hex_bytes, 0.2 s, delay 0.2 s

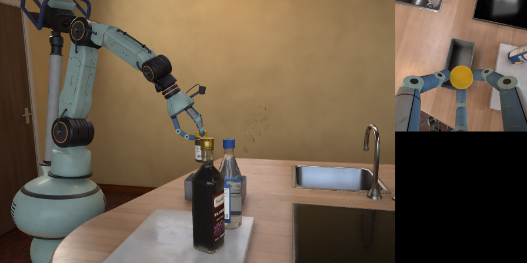R -4 182 1096, 51 86 -3, -47 25 -85, 35, tips 0 -28 147, 25 15 146, -16 9 145. Camera 1320, 0 16 99, 100 2 0

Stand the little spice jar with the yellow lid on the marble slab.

7E0A1C75F79183D89FDC2800800800800800800800800800
